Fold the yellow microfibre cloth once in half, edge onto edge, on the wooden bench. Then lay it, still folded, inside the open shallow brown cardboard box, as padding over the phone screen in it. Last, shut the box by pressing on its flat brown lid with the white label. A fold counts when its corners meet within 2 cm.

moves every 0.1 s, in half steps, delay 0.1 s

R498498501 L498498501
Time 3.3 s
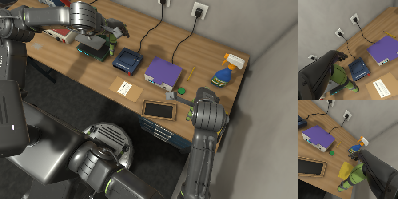C568 R543635298500600500549500587096t515488623i521606624m504606625r487607622l472604602e517618209 L468627366499600500452500412096t515512623i521394624m504394625r487393622l472396602e382597359

Rt507504501i500503499m500501500
Rt537527501i501509496m500509499r500504499
Rt558557487i503525486m500522495r499513495l497504497
Rt552583467i505531479m500539482r497528485l494509493
Rt513589453i505531475m500536479r495531480l490516486
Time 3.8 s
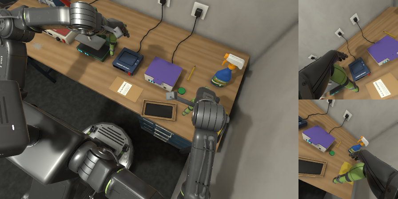C568 R543635298500600500549500587083t562523620i523620617m504621623r487615619l471605602e517618209 L468627366499600500452499412096t515512623i521394624m504394625r487393622l472396602e382597359

Rt487564462l491516485
Ri501506493m501510491r498511489l493513486
Rt487513492i500501498r499505494l497506493
Rt492506497r500503497l498503496
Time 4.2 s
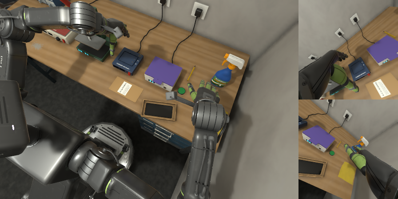C568 R543635298500600500549500587033t562600576i527643597m504652603r483642600l461620589e517618209 L468627366499600500452499412096t515512623i521394624m504394625r487393622l472396602e382597359

R498498501t495503499l499502497
R501504504502498499500
R505512511506494498500
R512524519508492500500e516540505
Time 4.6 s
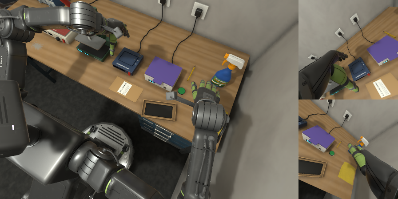C568 R544636298500600501548499588029t556604575i527644597m505653602r482645598l461620589e518619209 L468627366499600500452500412096t515512623i521394624m504394625r487393622l472396602e382597359

R518534526512490498500e522556510
R525544528516488497500e521570506
R529552527518488497500e518584505
R532562524520490496500
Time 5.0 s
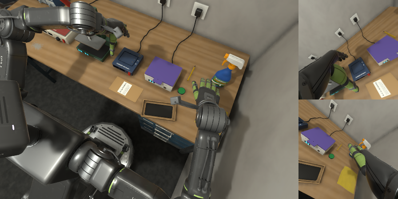C568 R548643303501600509542491590029t556604575i527644596m505653602r482645598l461620589e521629211 L468627366499600500452499412096t515512623i521394624m504394625r487393622l472396602e382597359

R537568518522494495500e505608503 Le502500499
R541574510523498493500e496610501
R545580497522504491500e484610495
R546584486520508492500e472608490
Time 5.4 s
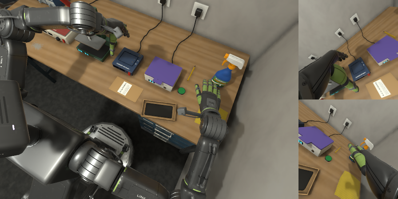C568 R558660308504596527537474589029t556604575i527644596m505653602r482645598l461620589e521657211 L468627366499600500452499412096t515512623i521394624m504394625r487393622l472396602e382597359

R544586472516510491500e460604485
R541586462514514490500e453596483
R536584453510516491500e448584480
R530578447506518492500e446570481
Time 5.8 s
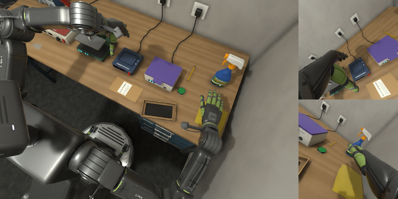C568 R567677304512592537541462583029t556604575i527644596m505653602r483645598l461620589e515673208 L468627366499600500452499412096t515512623i521394624m504394625r487393622l472396602e382597359

R523568447503516491500e449554482
R517558453500514492500
R513544460498512494500
R506528473499508496500
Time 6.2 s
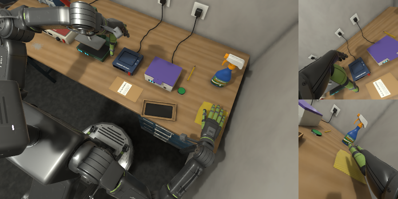C568 R573693293521590538548457576029t556604575i527644596m505653602r483645598l461620589e503686204 L468627366499600500452500412096t515512623i521394624m504394625r487393622l472396602e382597359

R502512487
hold
hold
R498498501
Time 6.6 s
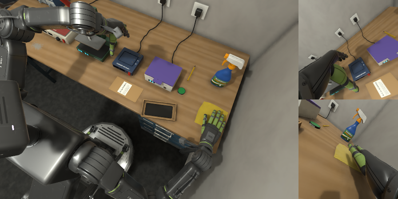C568 R574697289524590537550456575029t556604575i527644596m505653602r483645598l461620589e500689203 L468627366499600500452499412096t515512623i521394624m504394625r487393622l472396602e382597359

hold
hold
hold
R496496501
R496494501
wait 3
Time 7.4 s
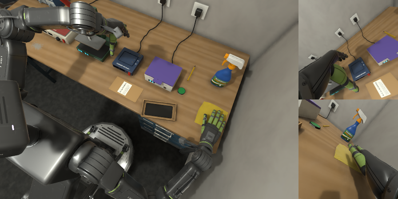C568 R574697289524590537550456575029t556604575i527644596m505653602r483645598l461620589e500689203 L468627366499600500452500412096t515512623i521394624m504394625r487393622l472396602e382597359

L477504492500508500500
L456512486500518500500
L438518481499528498500
L426522477499534498500
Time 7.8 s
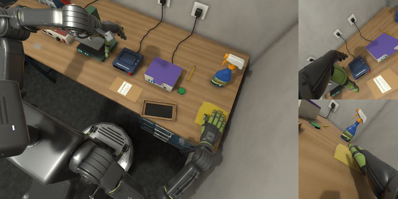C568 R574697289524590537550456575029t556604575i527644596m505653602r483645598l461620589e500689203 L462629364499600500444500417096t515512623i521394624m504394625r487393622l472396602e377598362

L421522474500536500500
L423522473501534502500
L423524475500534500500
R499502502 L423524475498536501500
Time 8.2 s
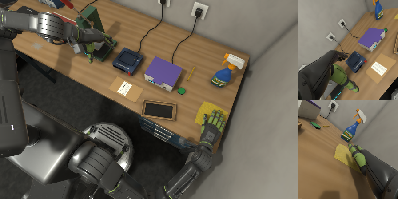C568 R574697289524590537550456575029t556604575i527644596m505653602r483645598l461620589e500689203 L443635357500600501422501437096t515512623i521394624m504394625r487393622l472396602e354605370

R495518512 L421522476498536501500
R496538520 L421522474500536500500
R498542520 L423524475500536500500
R498534513 L423524475499536502500
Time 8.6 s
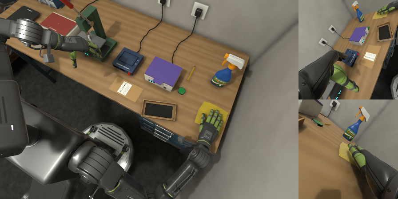C568 R573704292524590537550456575029t556604575i527644596m505653602r483645598l461620589e499691205 L426640352501600501408501461096t515512623i521394624m504394625r487393622l472396602e336615371

R498526507 L423524475499534502500e421540487
R499518502 L426522477500534500500e421540480
R498512501l499502497 L437518480500528500500e435534480
Rl499502497 L454514487498520501500
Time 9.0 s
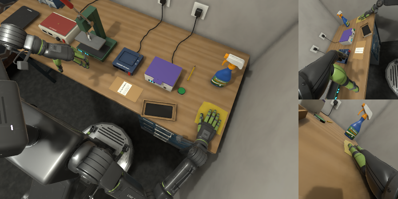C568 R573707293525589537549455574030t556604574i527644596m505654602r482645597l460622587e498693205 L412645346501600501402501482096t515512623i521394624m504394625r487393622l472396602e323622369

R498508501l499502496 L477508494498512501500
Rm499499501l499502496 L494502500
Rl499502496
Rl500502496
Ri500499501l500502496
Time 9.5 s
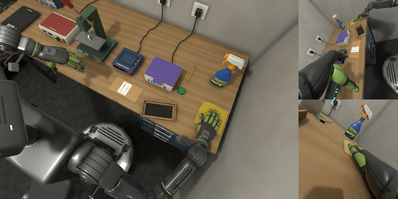C568 R573707293525589538549455574030t555604574i527644596m504654601r482645597l460623585e498692205 L407646345501600500401501490096t515512623i521394624m504394625r487393622l472396602e316626366

Rl500502497
Rr500499501l500501499
Rm500499502 L501498504
hold
Ri501499502m500498502l499501498
Rm500499501
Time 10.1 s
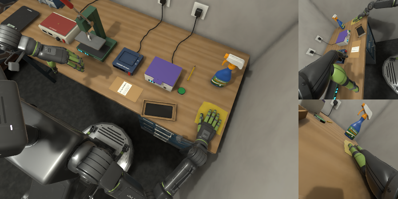C568 R573707293525589538550455574030t555604574i527644596m504654601r482645597l460624584e498693205 L408646345501600500401501490096t515512623i521394624m504394625r487393622l472396602e316626366

Rm500498502
Rl500501499
Rt501499501r500498502
R493508496m499498502l500501498
R484508488l500501498
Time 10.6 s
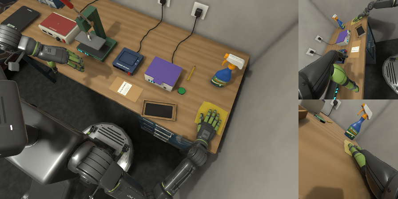C568 R573707293525589538549455574030t555604574i527644597m504654601r482645597l460623585e498693205 L408646345501600500401501490096t515512623i521394624m504394625r487393622l472396602e316626366

R475510480i500499501m500497502
R467510475l500501499
R461510470i499498501
R456510465t501499500l500501498
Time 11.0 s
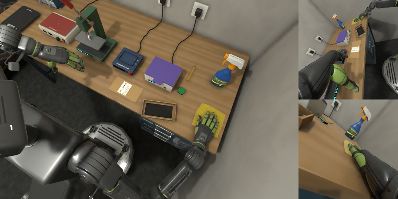C568 R568707288525589538549455574029t555604574i527644597m504653601r482645597l460623586e491694201 L408646345501600500401501490096t515512623i521394624m504394625r487393622l472396602e316626366

R453510464m500498503l500502498
R452510465
R452510465l499501498
R453510462t502499501l499501498
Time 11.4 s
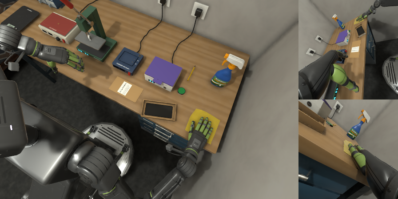C568 R558707281525589538550454574029t555604574i526643596m504653602r482645597l460624585e481696195 L408646345501600500401501490096t515512623i521394624m504394625r487393622l472396602e316626366

R455510464
R458510467i501499502m501498503l500501499
R468508476
R484508488r500499502l500501498
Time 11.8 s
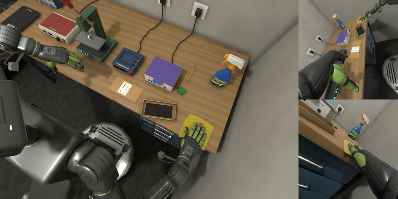C568 R549707274525589538550454574030t556604574i527644596m504654602r482645597l460623586e471696190 L407646345501600500401501490096t515512623i521394624m504394625r487393622l472396602e316626366

Rl500502497
hold
Rl500501499
Rm500497503
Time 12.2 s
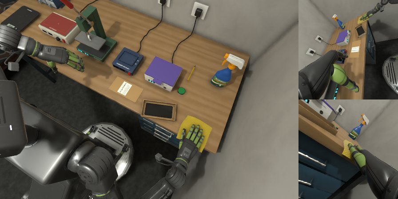C568 R548707273525589538549454574030t556604574i527644597m505654602r482645597l460623586e470696190 L407646345501600500401501490096t515512623i521394624m504394625r487393622l472396602e316626366

Rl500501498
Rt500500501i500498502l499501498
R500496500
R498476501r500498501l500501499
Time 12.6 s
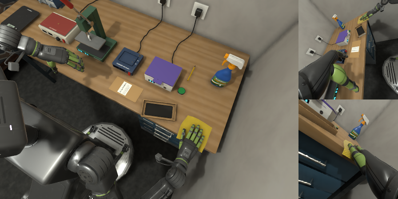C568 R548707273525589538549454574030t556604574i527644597m505654602r482645598l460623586e470696190 L407646345501600500401501490096t515512623i521394624m504394625r487393622l472396602e316626366

R496452489501496498500t501500500r500499500l500502498
R494434468510494491500t499500500i500501499m500501499r500501498l500501498
R491436457515492489500t500500499m500502498l499502498
R491448457516490491500t497501500
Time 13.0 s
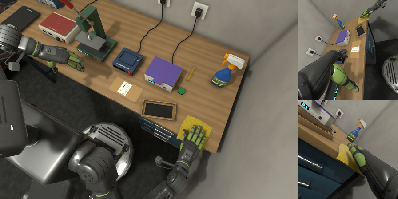C568 R547696268527586543545449573029t557603575i527642598m505652604r482644598l460623586e468693187 L408646345501600500401501490096t515512623i521394624m504394625r487393622l472396602e316626366

R495468470512492492500t500501500l500501498
R498488488t499501500
R500498500l500499501
Rt500501500l500499501
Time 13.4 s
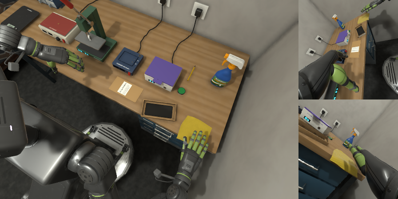C568 R546690263529582550540442571029t557604574i527643597m505653603r482645597l460624584e465694187 L408646345501600500401501490096t515512623i521394624m504394625r487393622l472396602e316626366

hold
Rt501499500
Rt501500500
R501500504t499500500
hold
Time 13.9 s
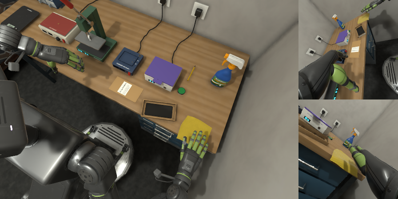C568 R546690263529582550540442571030t557603574i527643597m505653603r482645597l460623585e465694187 L408646345501600500401501490096t515512623i521394624m504394625r487393622l472396602e316626366

R501500502
R501500502
hold
Rt501500500
Rt512490506i497495506m499490509r500498503
Rt523465523i493483516m499451523r501473519l501491508
Rt512434540i490472522m500407506r504422517l507455519
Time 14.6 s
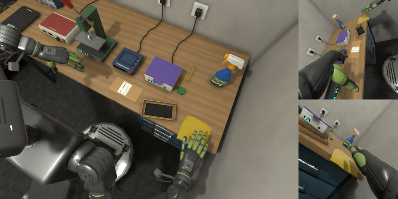C568 R546691263529582550540442571030t561600577i526641600m504648608r482644599l460622585e465694187 L408646345501600500401501490096t515512623i521394624m504394625r487393622l472396602e316626366

Rt477412545i491472519m502405467r507401479l516423499
Rt445416531i495477512m502439453r507425451l517429470
Rt446443512m502480466r504470451l507458460
Rt469470499l505489472
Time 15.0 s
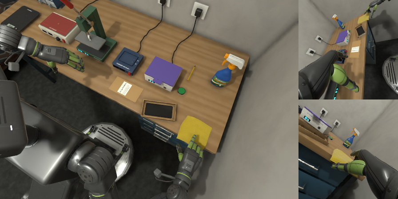C568 R546691263529582550540442571047t551517624i516611621m505547589r489544589l472549590e465694187 L408646345501600500401501490096t515512623i521394624m504394625r487393622l472396602e316626366

Rt487488497m500499494r500500494l504500492
Rt494496498l502501495
hold
Rm500500499l501500498
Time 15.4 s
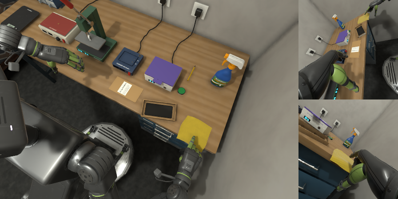C568 R546691263529582550540442571071t517488623i516606624m506543575r490540566l479539561e465694187 L408646345501600500401501490096t515512623i521394624m504394625r487393622l472396602e316626366

Rl500500499
hold
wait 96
R501502504509500495500t500508502i500492502
R502504508518500490500t500519502i500482502
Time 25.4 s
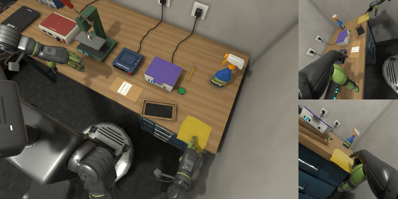C568 R546691263529582550540442571071t515488623i516606624m506543575r490540566l478539560e465694187 L408646345501600500401501490096t515512623i521394624m504394625r487393622l472396602e316626366

R503506510522500489500
R503506510521500487500t500513500i500488500
R502506508521500487500t499511500i499489500
R502506508521500487500t499514500i499489500
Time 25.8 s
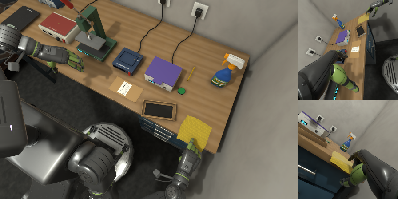C568 R547692265535571561534429562044t515506625i516588626m506543575r490540566l478539560e460702194 L408646345501600500401501490096t515512623i521394624m504394625r487393622l472396602e316626366

R503506510522500489500t500514500i500488500
R503506510522500489500i500488500
R503508510521500487500t500509500i500488500
R505508509519500488500t500508500i500494500
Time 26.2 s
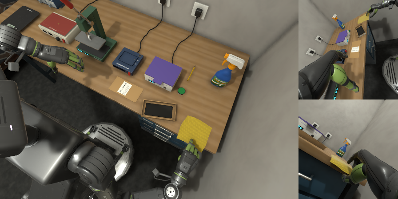C568 R548692267541556572528417549023t515521625i515574626m506543574r490540566l478539560e456711205 L408646345501600500401501490096t515512623i521394624m504394625r487393622l472396602e316626366

R506506513511500495500t500503500i500495500
R507504515504500499500
R508502512t501505498i501491498m500500499r500500499
R507502510t500501500i500498500m500501500
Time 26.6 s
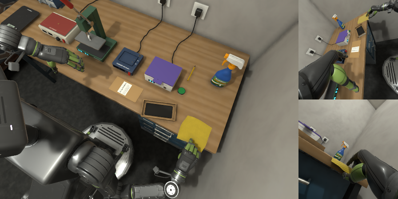C568 R549694270543547577523412541014t515526625i515566626m506543574r490540566l479539560e455715213 L408646345501600500401501490096t515512623i521394624m504394625r487393622l472396602e316626366

R505500509t500505499i500495499m500500499
Rt501507499i501492498m500500497r500500497l501500497
R501498504t501509498i501489497
R501496502t501505499i501493498m500500497r500500497
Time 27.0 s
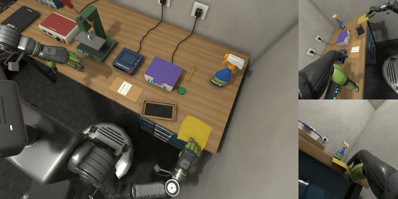C568 R550693271543547577523412541006t515531624i516562625m506543572r490540564l479539558e456715213 L408646345501600500401501490096t515512623i521394624m504394625r487393622l472396602e316626366

R500496500t500503499i500496499m500500497r500500497l500500498
R500494500t500501500i500499500m500500497l500500498
R500494500t500498500r500501498l500501498
R499492498t500498501i500501501l500501500
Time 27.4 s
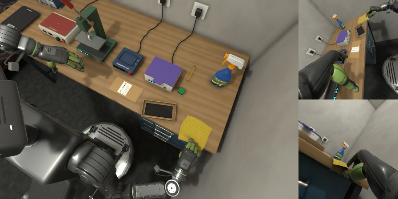C568 R550692271543547577523412541002t516534623i516559624m506544569r490540561l479539555e456715213 L408646345501600500401501490096t515512623i521394624m504394625r487393622l472396602e316626366

R499492498m500500501r500501501
R498492501t500499501m500500502r500500502l500500502
R498492501m500500503r500500502
R500494500t499497500i499506500m500500505r500499505l501498503
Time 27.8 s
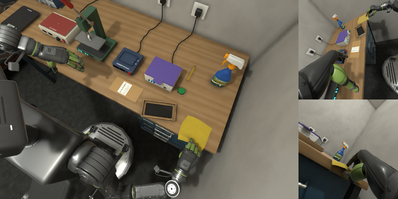C568 R549691271543547577523412541005t516532624i516560625m506543569r490541562l478540556e456714212 L408646345501600500401501490096t515512623i521394624m504394625r487393622l472396602e316626366

R500496500m500499503r500499503l501499503
Rm500500502r500500502
Rm500500501r500500501l500500501
hold
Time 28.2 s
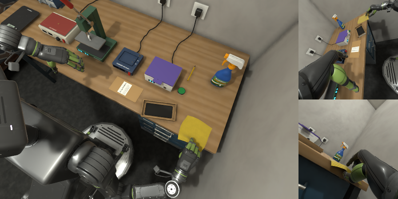C568 R549690270543547577523412541010t515529624i515565625m506543574r490540566l479539559e456714212 L408646345501600500401501490096t515512623i521394624m504394625r487393622l472396602e316626366

Rt500505500i500496500
R500500500t500504500
Ri500495500
R499498498t500503500i500495500
Ri500495500
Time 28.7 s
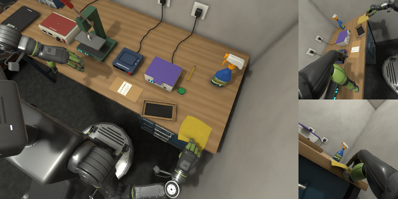C568 R549691270543547577523412541005t515533624i515562625m506543574r490540566l479539559e456714212 L408646345501600500401501490096t515512623i521394624m504394625r487393622l472396602e316626366

R498498499t500503500i501495500
Rt500503500i501495500
R498498501t500503500i501495500
R500498500t500503501i500495500
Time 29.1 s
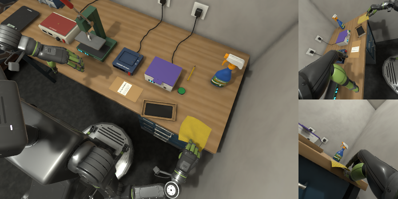C568 R549690269543547577523412541000t515535624i516556626m506543574r490540566l479539559e456714212 L408646345501600500401501490096t515512623i521394624m504394625r487393622l472396602e316626366

R499498498t500504500i500495499
Rt500505500i501494499
Rt500507499i501493498
Ri500498500
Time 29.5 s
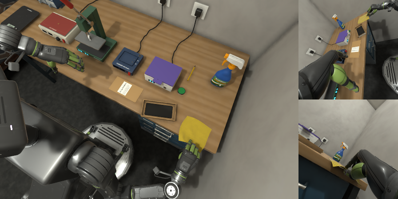C568 R549690269543547577523412541000t515538625i516554626m506543574r490540566l479539559e456714211 L408646345501600500401501490096t515512623i521394624m504394625r487393622l472396602e316626366

Ri500497499
Rt501509497i501492497m500500499r500500499
Rt501513496i502488496m500500497r500500497l501500498
Ri502488496
R500498500496500501500m500500497r500500497l501500497
R501492502483502512500m500500497r500500497l501500497
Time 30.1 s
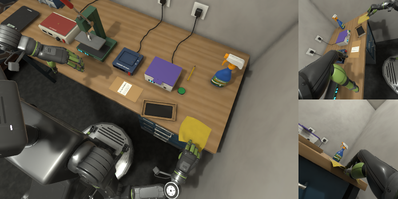C568 R549690269543547577523412541000t515537626i516552626m506543571r490540564l479539558e456714211 L408646345501600500401501490096t515512623i521394624m504394625r487393622l472396602e316626366

R501484504467504521500m500500497
R502480506456506526500m500500497r500500497l500500498
R502480508454506529500m500500497r500500497l500500498
R501480510454506529500m500500497l500500498
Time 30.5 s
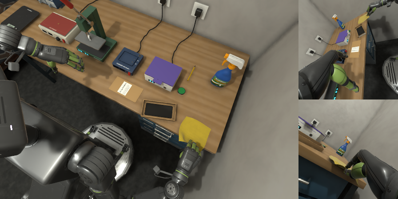C568 R549688269536571560537430561000t514537626i516552626m506543568r491540560l479539555e466698190 L408646345501600500401501490096t515512623i521394624m504394625r487393622l472396602e316626366

R504482511454506529500m500500497r499501497l500501498
R506484513454504529500m500500497
R507484515455502531500m500501498l500501499e607432507
R509486514455502531500r500501499l500501499e608434523
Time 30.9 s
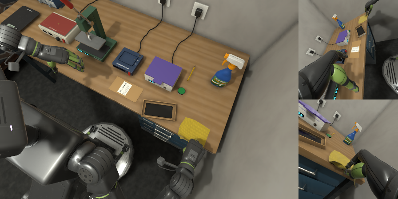C568 R549686269522591534550459577000t515537625i516552626m506543565r490540558l479540552e481683184 L408646345501600500401501490096t515512623i521394624m504394625r487393622l472396602e316626366

R509486516455502531500m500501499e606420530
R508488519453500531500m500501499r500502499l500501499e601422544
R511488522453498531500l500501499e595424557
R517490528455500531500e590406567
